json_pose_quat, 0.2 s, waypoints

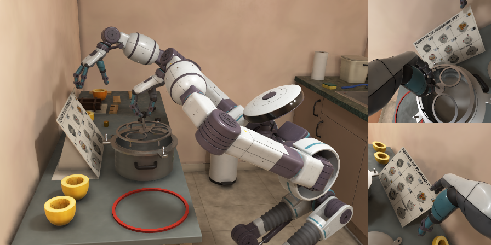R 780 -639 310, 0 0 -100, 97 26 0, 119, tips 21 -14 152, 30 130 154, 6 130 155. L 649 -269 264, 0 0 -100, -99 17 0, 14, tips 22 -40 153, 34 -75 155, 9 -73 154. Base. Camera 1144 1122 762, -41 -84 -34, -90 43 4
{"right": {"position": [0.780, -0.639, 0.310], "rotation": [0.002, -0.610, -0.792, -0.001], "gripper": 0.119, "thumb": [0.021, -0.014, 0.152], "index": [0.030, 0.130, 0.154], "middle": [0.006, 0.130, 0.155]}, "left": {"position": [0.649, -0.269, 0.264], "rotation": [0.001, -0.644, 0.765, 0.000], "gripper": 0.014, "thumb": [0.022, -0.040, 0.153], "index": [0.034, -0.075, 0.155], "middle": [0.009, -0.073, 0.154]}, "base": [0.000, 0.000, 0.000]}

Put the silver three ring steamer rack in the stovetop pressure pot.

{"right": {"thumb": [0.021, -0.013, 0.152]}, "left": {"position": [0.646, -0.268, 0.239], "rotation": [-0.001, -0.644, 0.765, 0.001], "gripper": 0.000, "thumb": [0.024, -0.053, 0.150], "index": [0.033, -0.067, 0.153], "middle": [0.009, -0.068, 0.152]}, "base": [-0.001, 0.000, 0.000]}
